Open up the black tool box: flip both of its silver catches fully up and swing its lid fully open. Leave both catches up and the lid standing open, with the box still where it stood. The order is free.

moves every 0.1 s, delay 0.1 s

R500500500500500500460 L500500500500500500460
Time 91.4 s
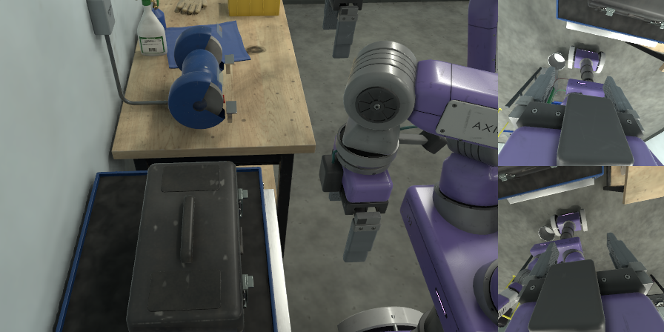C544 R541608447500600500495500600094e610578457 L534625352500600500495500600094e605579331

R497505498500500500460 L498504502500500500460
R491514496500500500460 L494510504500500500460
R484524493 L488517507
R479531490500500500460 L484524510
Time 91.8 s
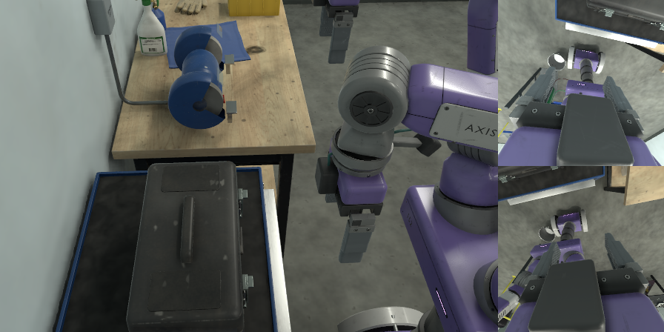C544 R538614445500600500495500600073e608578456 L532629353500600500495500600079e603580332

R475537487500500500460 L482528511500500500460
R473540486500500500460 L480530512500500500460
R473542486500500500460 L479531513500500500460
R473544485500500501470 L478532513500500501460
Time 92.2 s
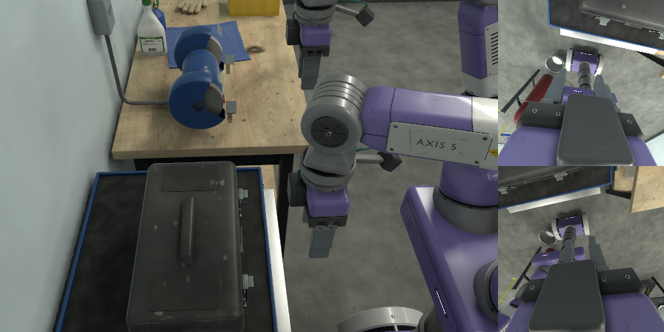C544 R526632439501600500495500600015e599580452 L523642359501600500495500600054e594582336

R473544485 L479532513500500501460
R473543485 L480531513500500500460
R473543485 L479530513500500500473
R472543485 L478531513
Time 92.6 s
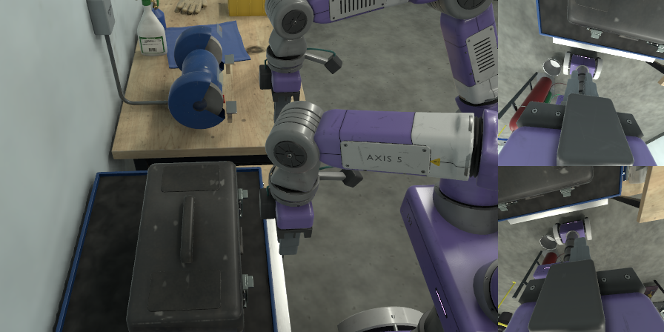C544 R515651433500600500495500600000e587583446 L514656364501600500495500600000e584587341

R474539486 L480529512
R477535488 L483525511
R481529490 L487520509
R485523492 L489516507
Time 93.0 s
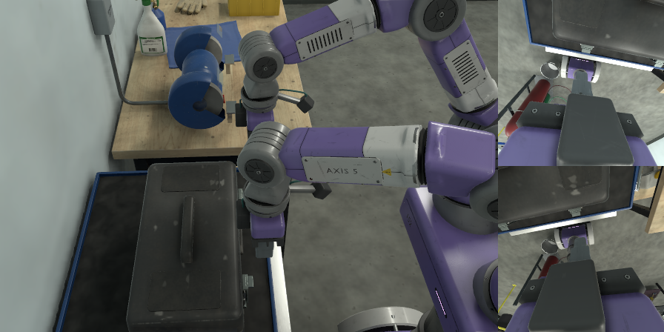C544 R505665428500600500495500600000e578589442 L507667369501600500495500600000e577592345

R491514495 L493511504
hold
R500500500
L501499500
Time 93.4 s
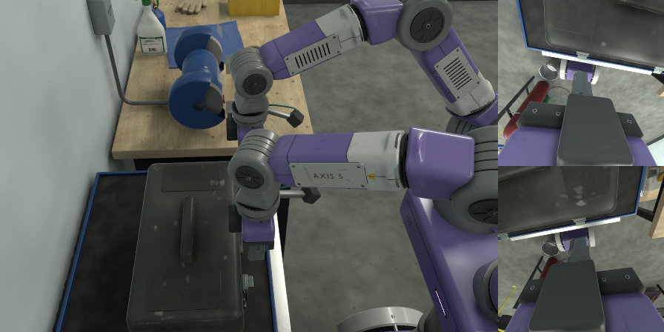C544 R502671426500600500495500600000e573592439 L504671370500600500495500600000e573595347

R500500500
R500512500 L501512501
R503530499 L503531501
R503539499 L502540500
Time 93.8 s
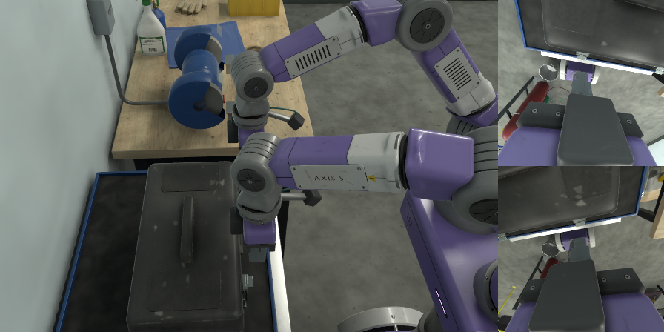C544 R502674426500600500495500600000e573592439 L505674371500600500495500600000e573595347

R500537500 L500538500
R496529500 L496529500
R493520500 L493521500
R494513500 L493513499
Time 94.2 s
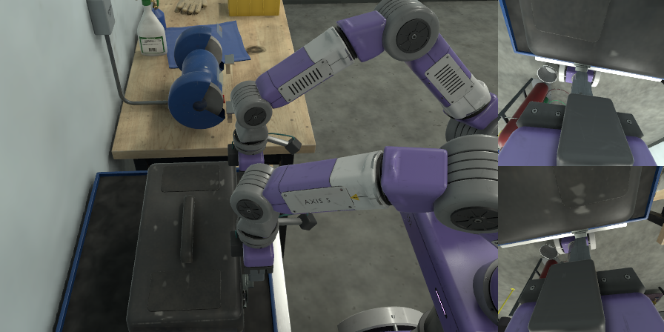C544 R501690426500600500495500600000e567597438 L504690371500600500495500600000e568601348

R497509500 L497508499
R500507500 L500506500
R501508500 L501508500
R503509500 L503509500
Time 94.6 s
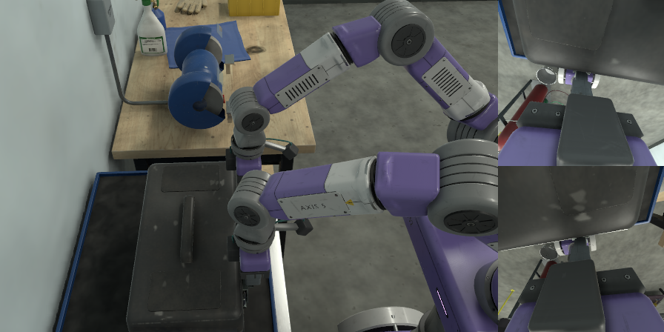C544 R501691426499600500495500600000e566598438 L503691370499600500495500600000e567602348

R506509500500500498500 L507509501
R510509500 L511509501
R513508500 L513508501
R513506500 L511506501
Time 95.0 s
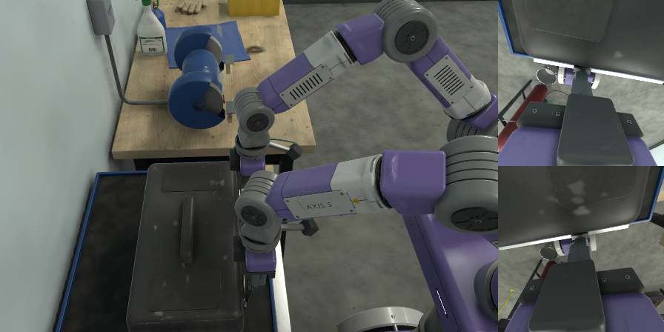C544 R503692426499600500495500600000e567597438 L506692371499600500495500600000e569600348

R509504500 L509504501
R504499500 L505499500
R498493500 L498493500
R490492500 L490492499
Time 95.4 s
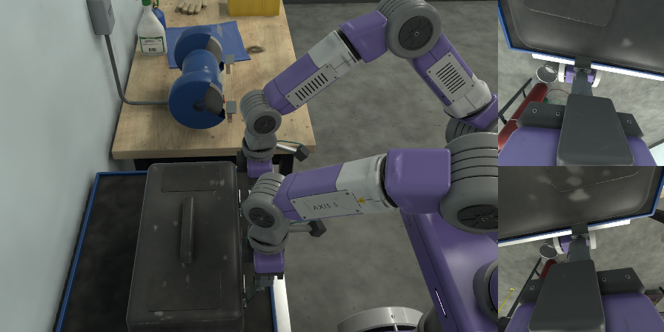C544 R506693426500600500495500600000e569595439 L509692371500600500495500600000e571598347

R484497499 L485497499
R487502499 L487502500
R497506500 L496507500
R507509501500500502500 L506509500500500501500
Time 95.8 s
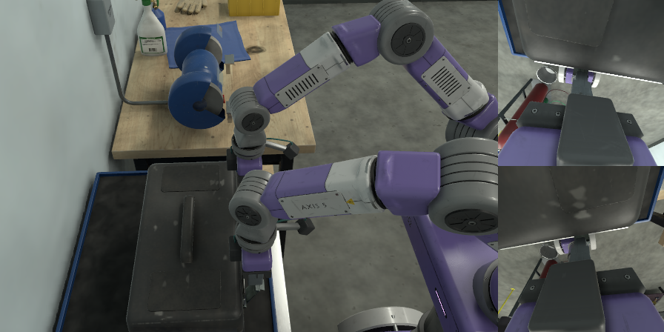C544 R501692426500600500495500600000e567598438 L504692370500600500495500600000e568601348

R513510501500500504500 L513509500500500503500
R513513501500500505500 L513512500500500506500
R511515501499500507500 L511516501500500508500
R509518501499500509500 L510519501499500509500
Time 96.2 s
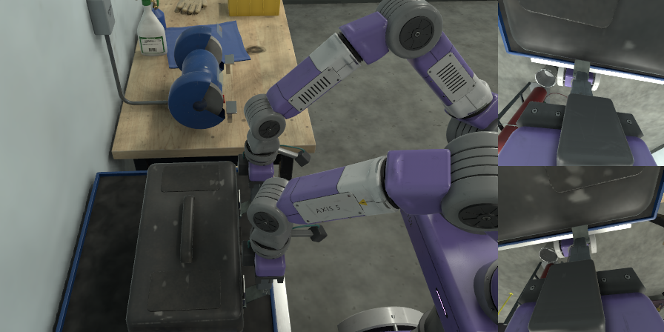C544 R506697426494600500495500600000e569595439 L509696370494600500495500600000e570598347

R507520501500500509500 L508520501499500509500
R505518501500500507500 L505517501500500508500
R503514500500500506500 L503514500500500506500
R501510499 L502510500500500503500
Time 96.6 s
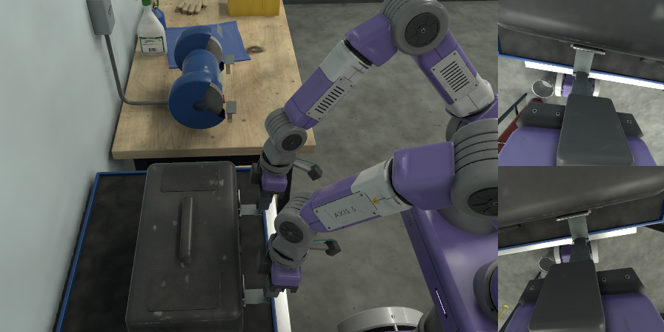C544 R509704427482598499495500600000e571593439 L512704371481598499495500600000e573595350

R501507500500500501500 L501507500
R500505500 L500505500500500500500
hold
R501499500502496501500 L498501500500500501500
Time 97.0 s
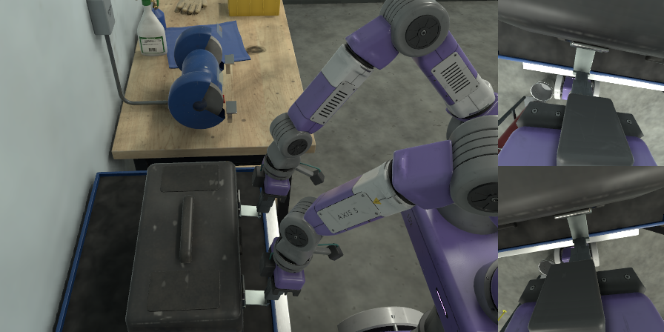C544 R509706426479598499495500600000e571594438 L512706371479598499495500600000e573596351

R501491499506490503500 L496497500500500504500
R500483498508486505500 L493494499500500507500
R500480496509485506500 L493492499499500507500
R499482494509485506500 L492494500499500507500
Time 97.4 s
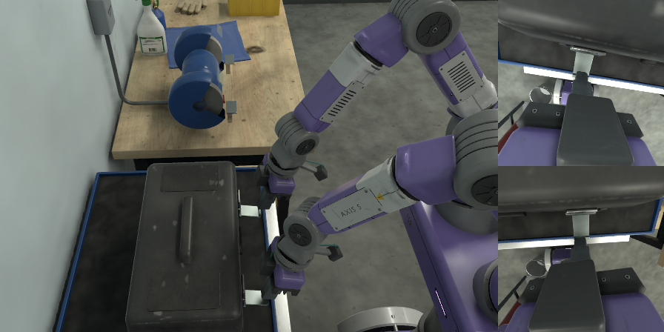C544 R510701426473596504480490597000e575591435 L510705371472596499495500600000e575594353

R498485493509486506500 L490497500500500508500
R498490495506489504500e511494482 L492499500500500506500
R499496497503495502500e507497482
Re503500483
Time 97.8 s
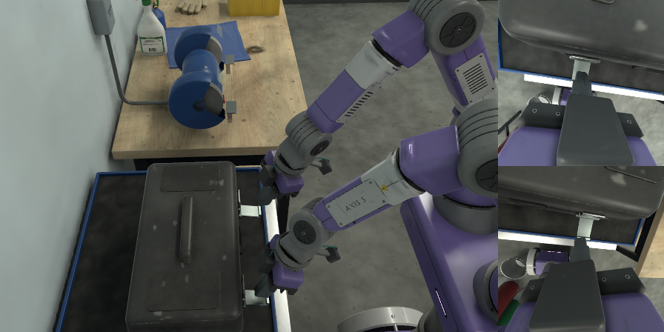C544 R509696423465593508463478590000e580587429 L507703371463593498495500600000e577593357

Re503501483
Re503501484
Re502501485
Re502502485 L500500500
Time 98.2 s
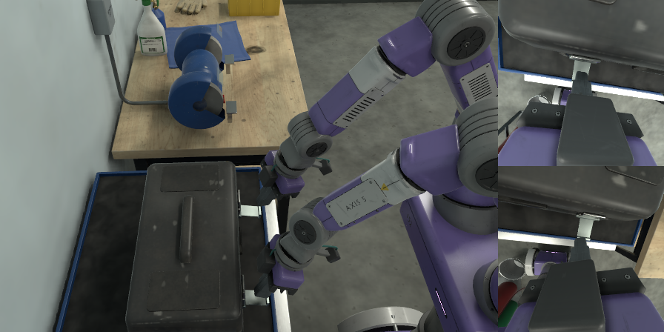C544 R509696423465593509463478590000e582587422 L507703371463593498495500600000e577593357

Re503502485
Re503503485
R500500500500500500540e502503485
R499497497502496502540e505501486 L498501500500500502500
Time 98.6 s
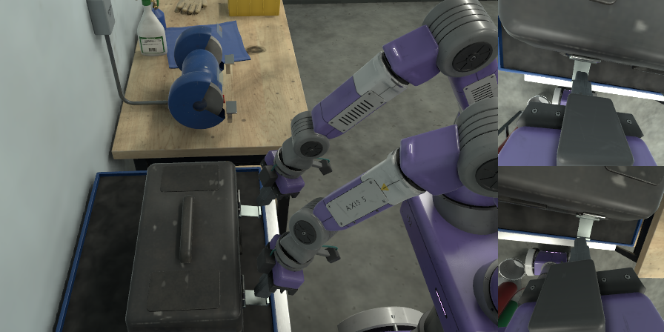C544 R509696423464593509463478590000e583588414 L507703371463593498495500600000e577593357

R498493492506489504540 L494501500500500505500
R498491488508486506540 L493502500499500507500
R497492487509485506540 L495503499499500507500
R496493487509485506540 L497502500500500505500
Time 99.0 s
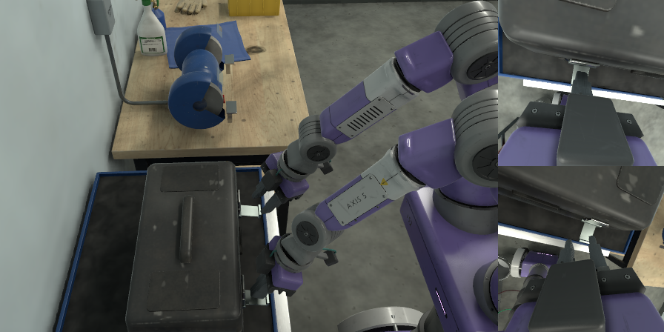C544 R508693419457590510451467581038e586588410 L505704371456590498495500600000e577593362

R495495486509485506540
R494496485509485506533
R494497485509485506500 L500500499
R494498486508486506500
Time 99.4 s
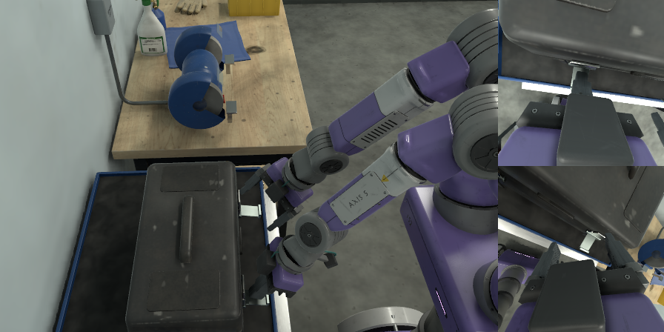C544 R505690413445583511437450560092e590589403 L504704370453589498495500600000e578594365

R493499486508486506500
R492500486508485506500
R491501487509485506500
R491501488509485507500
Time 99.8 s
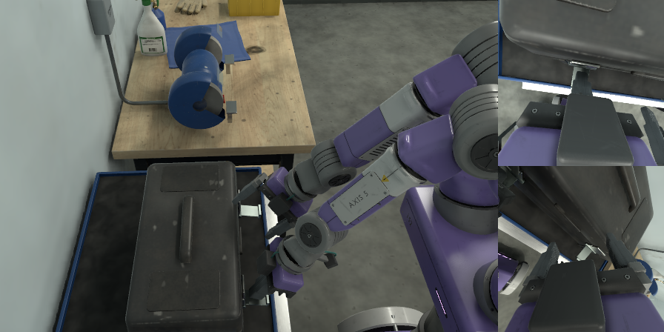C544 R503690407437577508432440541092e591590399 L504704370454589498495500600000e578594365

R490502489508485507500
R490503490508485506500
R490503492509485506500
R490503493509485506500
